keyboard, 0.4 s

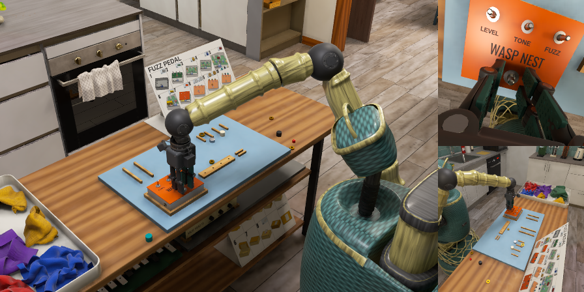R -118 992 1232, 0 100 0, 71 0 71, 29. Base. Camera 1080, 0 57 83, 100 0 0

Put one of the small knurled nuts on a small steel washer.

> d28 r39 w45 q1 z4
